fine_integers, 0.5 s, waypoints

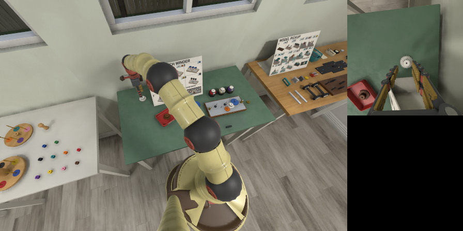R 688 384 89, -1 0 -100, 99 14 -1, 42. Base. Camera 45 191 886, 47 -5 -88, -9 -100 0
68839,38423,8938,-20518,-23709,148,4242,0,0,0

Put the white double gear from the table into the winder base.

69341,38238,2965,-20538,-23750,36,4241,2,-4,-1
